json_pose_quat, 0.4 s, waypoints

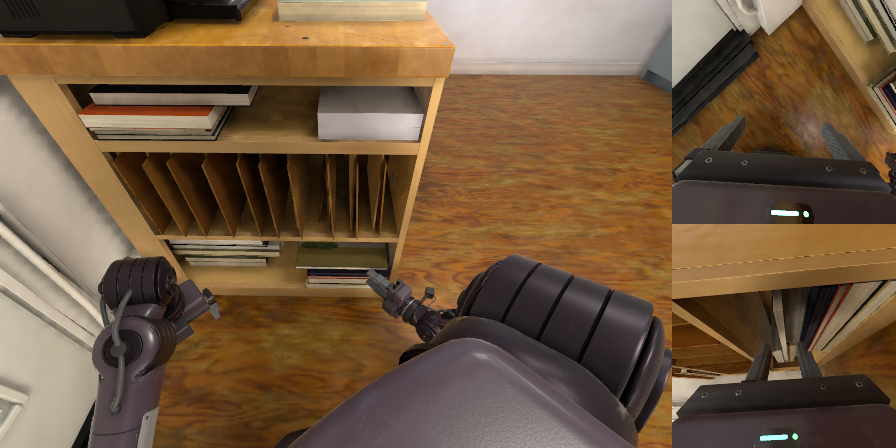R 397 -477 186, 100 0 -1, -1 0 -100, 36. L 478 -25 391, 17 1 -98, 1 -100 -1, 110. Head -44 46. Camera 110 -58 936, 50 -48 -72, -69 -72 0
{"right": {"position": [0.397, -0.477, 0.186], "rotation": [0.497, -0.503, 0.501, -0.499], "gripper": 0.036}, "left": {"position": [0.478, -0.025, 0.391], "rotation": [0.003, -0.996, -0.002, -0.088], "gripper": 0.110}, "head": [-0.767, 0.805]}

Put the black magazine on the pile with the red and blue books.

{"right": {"position": [0.457, -0.416, 0.188], "rotation": [0.429, -0.436, 0.560, -0.558], "gripper": 0.008}}
